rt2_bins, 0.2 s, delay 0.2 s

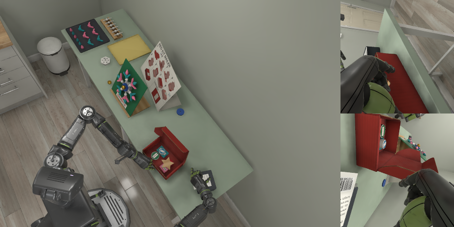R 691 -231 1023, 75 39 -53, -46 89 0, 70, tips 15 -12 123, 15 103 125, 6 44 75, -10 40 66, -21 39 59. L 491 26 909, 57 3 -82, -4 100 1, 71, tips 15 12 123, 15 -104 124, 6 -43 74, -10 -40 66, -21 -39 60. Base. Camera 224 -346 2444, 34 34 -88, 82 -57 10

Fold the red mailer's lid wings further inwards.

0 128 128 128 128 128 128 68 128 128 128 128 128 128 128 128 128 128 128 128 128 128 128 128 128 128 128 128 128 67 128 128 128 128 128 128 128 128 128 128 128 128 128 128 128 128 128 128
